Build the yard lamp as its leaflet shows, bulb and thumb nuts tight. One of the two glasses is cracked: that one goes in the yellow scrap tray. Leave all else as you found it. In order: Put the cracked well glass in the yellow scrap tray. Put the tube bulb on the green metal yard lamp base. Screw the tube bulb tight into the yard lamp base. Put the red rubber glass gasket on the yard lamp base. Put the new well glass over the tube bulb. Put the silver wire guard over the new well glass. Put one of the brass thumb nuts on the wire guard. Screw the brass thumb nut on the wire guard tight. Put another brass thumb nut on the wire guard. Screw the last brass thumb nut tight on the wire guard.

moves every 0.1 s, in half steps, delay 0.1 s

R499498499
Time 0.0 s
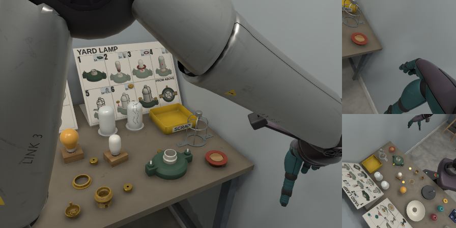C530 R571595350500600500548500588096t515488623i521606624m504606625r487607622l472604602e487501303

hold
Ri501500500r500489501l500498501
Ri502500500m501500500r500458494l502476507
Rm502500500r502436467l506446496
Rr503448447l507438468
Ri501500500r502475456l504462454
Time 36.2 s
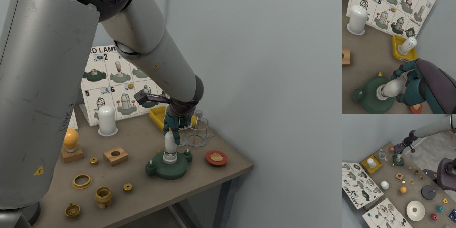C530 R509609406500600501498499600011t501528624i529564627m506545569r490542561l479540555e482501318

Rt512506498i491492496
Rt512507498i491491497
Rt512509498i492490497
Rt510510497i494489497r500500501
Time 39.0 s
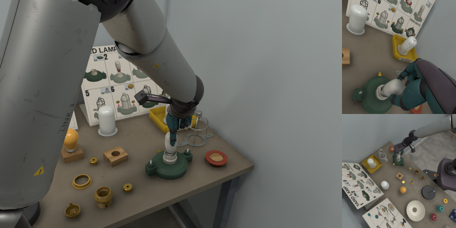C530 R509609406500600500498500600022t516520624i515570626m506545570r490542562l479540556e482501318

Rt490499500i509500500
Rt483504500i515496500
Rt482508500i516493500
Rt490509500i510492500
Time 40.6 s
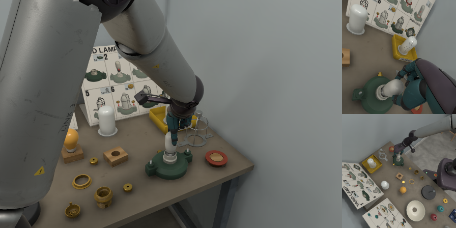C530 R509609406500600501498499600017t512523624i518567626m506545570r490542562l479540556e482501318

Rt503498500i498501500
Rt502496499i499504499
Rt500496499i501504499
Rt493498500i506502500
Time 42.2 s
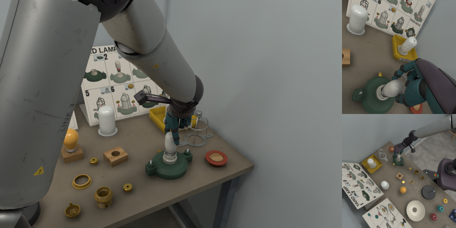C530 R509609406500600501498499600014t504525625i525565626m506545570r490542562l479540556e482501318

R500500497t512509498i492492497
Rt511510497i494491497
Rt509511497
Rt504501499i497501500
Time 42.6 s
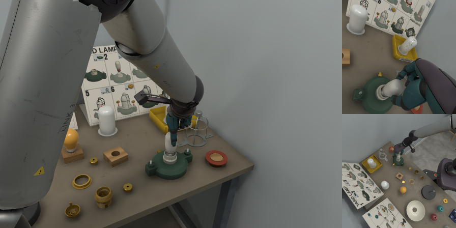C530 R509610406500600501498499600019t515522624i516567626m506545570r490542562l479540556e482501318

Rt502498500i498504500
Rt501497500i499504500
Rt496498500i503503500
Rt489501500i511500500
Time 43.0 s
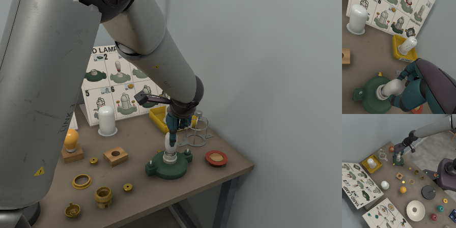C530 R509609406500600500498500600024t516519624i515571626m506545570r490542562l479540556e482501318

Rt483505500i516495500
Rt484508500i516492500
Rt491509500i508492500
Rt500510500i499491499
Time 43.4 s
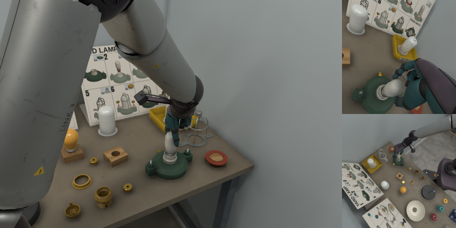C530 R509609406500600500498500600014t497525624i533564626m506545570r490542562l479540556e482501318

Rt507511499i494489497
Rt509507500i493490498
Rt508506500
Rt509505499i494492497
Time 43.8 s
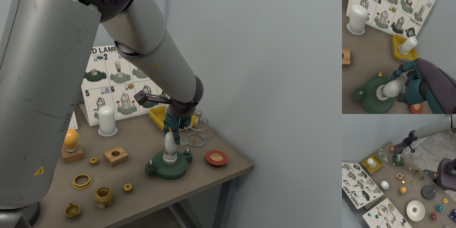C530 R509609406500600500498500600009t500529625i531563627m506545570r490542562l479540556e482501318

R500500497t510505499i493492497
Rt511505498i492492496
Rt511506498i491492497
Rt512508498i492491497
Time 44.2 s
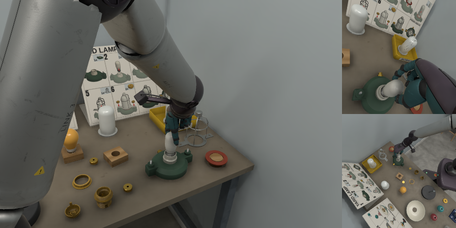C530 R509610406500600500498500600016t506525624i524566626m506545570r490542562l479540556e482501318

Rt511509498i493490497
Rt510510498i495490498
Rt505501500i496499500
Rt503499500i498502500
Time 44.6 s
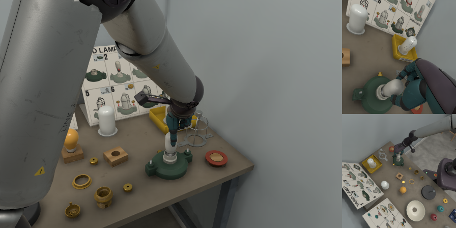C530 R509610406500600500498500600019t516522625i515568626m506545570r490542562l479540556e482501318

Rt501496499i499503499
Rt498497499i501503499
Rt492499500i508501500
Rt484503500i514497500
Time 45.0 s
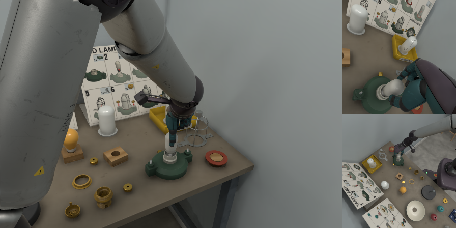C530 R509610406500600500498500600024t514519624i517571626m506545570r490542562l479540556e482501318

Rt483507500i517493500
Rt488509500i511492500
Rt497510500i503491499
Rt505511499i496489498
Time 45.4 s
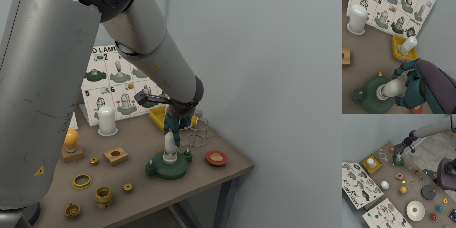C530 R509610406500600500498500600012t497527624i533564626m506545570r490542562l479540556e482501318

Rt508511499i493488497
Rt509507500i494491498
Rt509506500i493491498
Rt510505499i493492497
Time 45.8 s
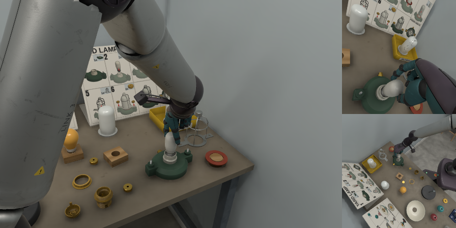C530 R509610406500600500498500600009t499529624i531563626m506545570r490542562l479540556e482501318

Rt511505499i492492497
Rt512506498i492492496
Rt513507498i492491497
Rt512509498i492490497
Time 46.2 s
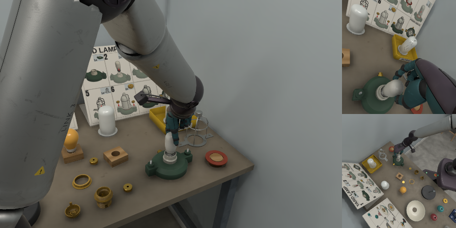C530 R509610406500600501498499600016t506524624i524567626m506545570r490542562l479540556e482501318

Rt511510498i494489498
hold
R499498499t504500500i498500500
Rt502497499i499503499
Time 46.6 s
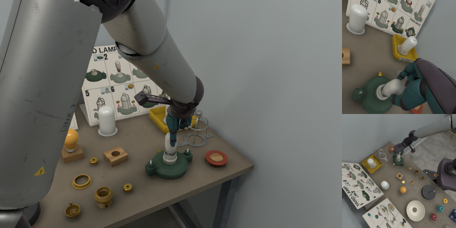C530 R509610406500600501498499600019t516522625i515568627m506545570r490542562l479540556e482501318

Rt500496499i499503499
Rt495498499i505502499
Rt487501500i512499500
Rt482506500i516495500
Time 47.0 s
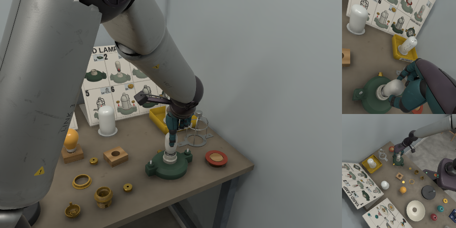C530 R509610406500600500498500600024t514519624i517571625m506545570r490542562l479540556e482501318

Rt484508500i514493500
Rt493509500i506491500
Rt502511500i498490499
Rt508512500i494488498
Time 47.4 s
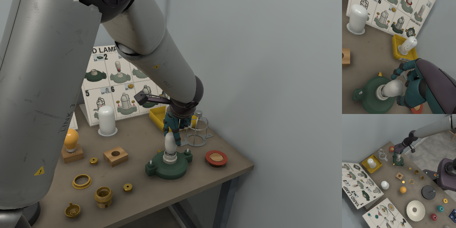C530 R509610406500600500498500600012t497527624i533563626m506545570r490542562l479540556e482501318

R500500497t509507500i494491498
Rt509505500
Rt509504499i494492497
Rt510504499i493493497
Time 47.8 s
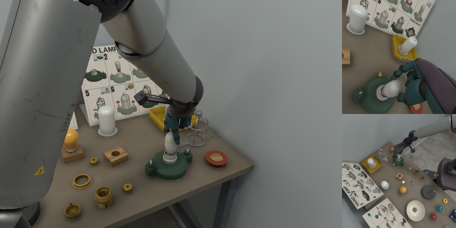C530 R509610406500600501498499600009t501529624i530563626m506545570r490542562l479540556e482501318

Rt511505499i491493497
Rt512505499i491492497
Rt512507498i492491497
Rt512508498i494490497
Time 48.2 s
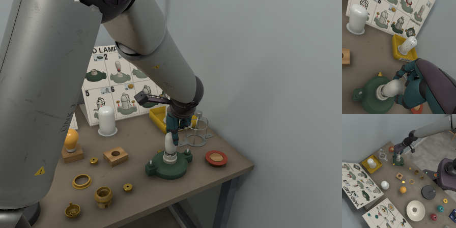C530 R509610406500600501498499600016t508524624i520567626m506545570r490542562l479540556e482501318

Rt510509497i496490497
Rt506499500i497500500
Rt503497500i498503500
Rt502495500i499504500
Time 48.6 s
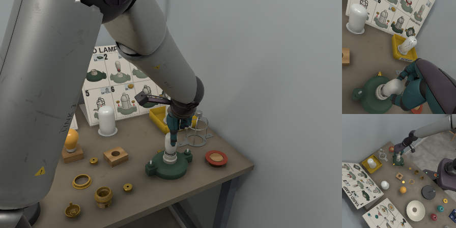C530 R510610406500600501498499600019t515522624i515568626m506545570r490542562l479540556e482501318

Rt497496500i502503500
Rt490499500i509500500
Rt484504500i516496500
Rt483508500i516492500
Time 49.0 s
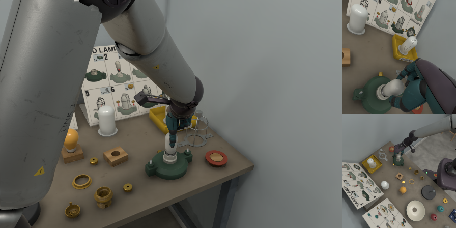C530 R509610406500600500498500600024t510519624i520571626m506545570r490542562l479540556e482501318

Rt490509499i510492499
Rt499510500i501491499
Rt506511500i495489498
Rt508511499i494489497
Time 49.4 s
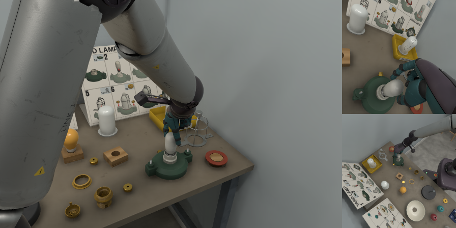C530 R509610406500600500498500600009t498529624i532562626m506545570r490542562l479540556e482501318

Rt508506500i494492498
Rt509506499i494492497
Rt510505499i493493497
Rt511506499i492493497
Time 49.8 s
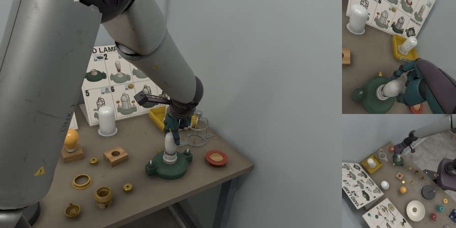C530 R509610406500600500498500600010t501528624i530563626m506545570r490542562l479540556e482501318

Rt512506498i491493497
Rt512508498i491492497
Rt511509497i492491497
Rt510511497
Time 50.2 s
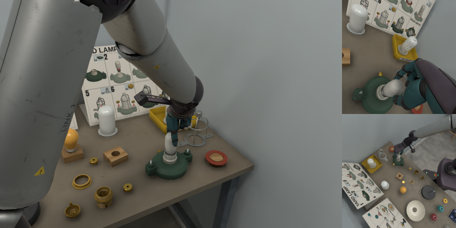C530 R509610406500600500498500600018t510523624i520567626m506545570r490542562l479540556e482501318

Ri498490498
R499498499t503500500i499502500
Rt501497500i499504500
Rt499497500i500504500
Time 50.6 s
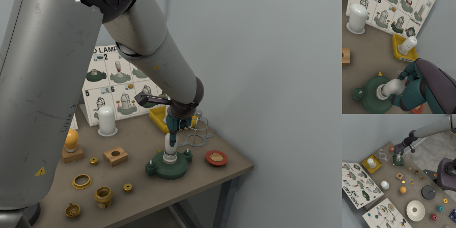C530 R509610406500600501498499600021t516520624i515569626m506545570r490542562l479540556e482501318

Rt493499500i506502500
Rt486502500i513498500
Rt482506500i517494500
Rt487508500i513492500
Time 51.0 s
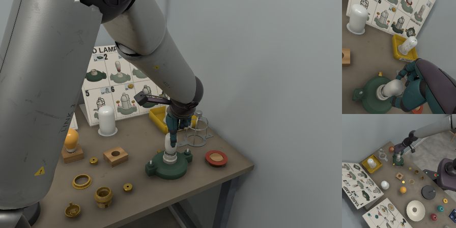C530 R509610406500600500498500600022t507520624i524570626m506545570r490542562l479540556e482501318

Rt495509499i504491499
Rt504511499i497490498
Rt507511499i493489497
Rt508507500i494491498
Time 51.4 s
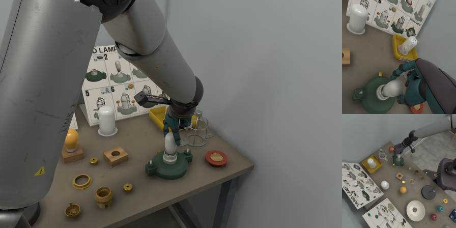C530 R509610406500600500498500600008t499530624i532562626m506545570r490542562l479540556e482501319

Rt508506500
Rt509505500i494492498
Rt509505499i493492497
Rt510506499i492492497
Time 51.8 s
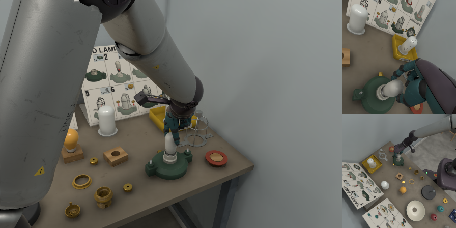C530 R509610406500600500498500600011t501528624i530563626m506545570r490542562l479540556e482501319

Rt511507499i493492497
Rt511508498i493492497
Rt510509498i494491497
Rt509510498i495490497
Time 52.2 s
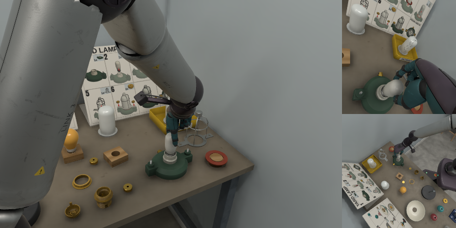C530 R509610406500600500498500600017t508523625i522567626m506545570r490542562l479540556e482501318

Rt502500499i497500499
Rt501497499i500503499
Rt499497499i501503499
Rt496498500i504502500
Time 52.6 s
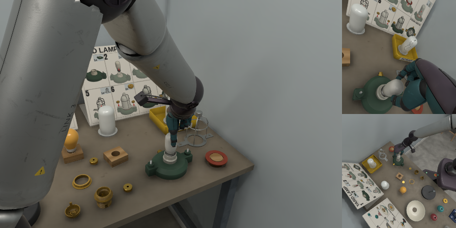C530 R509610406500600500498500600021t512520624i518570625m506545570r490542562l479540556e482501318

Rt491501500i509499500
Rt487505500i512495500
Rt488508500i512493500
Rt494508500i505492500
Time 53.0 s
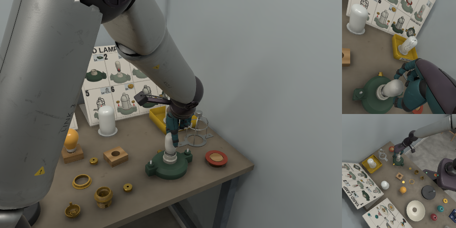C530 R509610406500600500498500600019t501522624i529568625m506545570r490542562l479540556e482501318

Rt502510500i499491499
Rt507511500i494489498
Rt509508500i493490498
R500500497
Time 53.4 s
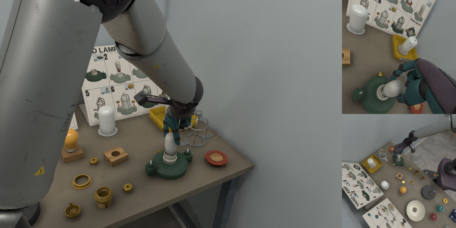C530 R509610406500600500498500600007t499530624i532562626m506545570r490542562l479540556e482501319

Rt508505500i495492498
hold
hold
Rt507506499i495491497
